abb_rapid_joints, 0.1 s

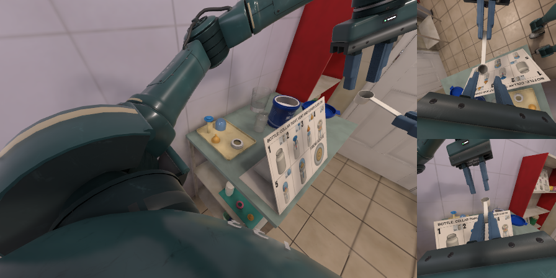R joints 58 39 -47 113 79 -31 156, 514 -6 380, 46 89 -6, 85 -41 33, 9. L joints 109 29 -75 76 104 -95 105, 536 96 422, 20 -33 -92, -75 55 -36, 34. Torso joints 405. Base. Head 51 44. Camera 81 64 537, 45 56 -69, 78 -63 0
T_ROB_R: MoveAbsJ [57.7,39.2,-46.9,112.7,78.8,-31.4,155.6], vmax, fine, tool0;
T_ROB_R: g_MoveTo 8.9;
T_ROB_L: MoveAbsJ [108.5,28.6,-74.7,75.6,103.6,-94.5,104.9], vmax, fine, tool0;
T_ROB_L: g_MoveTo 34.0;
Set_torso [404.8];
Set_base [0.0,0.0,0.0];
Set_head [51.1,43.5];

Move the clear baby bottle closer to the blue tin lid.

T_ROB_R: g_MoveTo 5.7;
T_ROB_L: MoveAbsJ [107.0,33.3,-76.0,80.3,97.0,-94.0,88.7], vmax, fine, tool0;
T_ROB_L: g_MoveTo 74.0;
Set_base [0.0,0.2,0.0];
